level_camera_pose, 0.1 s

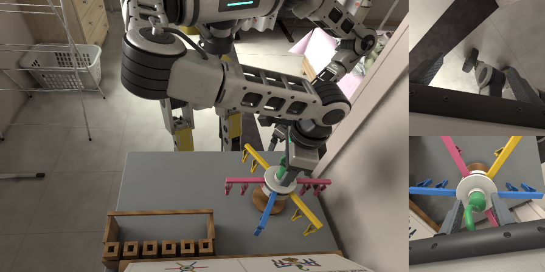R 223 459 311, 0 100 0, 22 0 98, 48. L 376 763 652, 0 100 0, -76 0 -65, 110. Base. Camera 1405, 6 74 66, 100 -7 0
R556615328500600500522500598048 L594691413500600500424500435110 B500500500

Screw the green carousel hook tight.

R556615328500600500522500598043
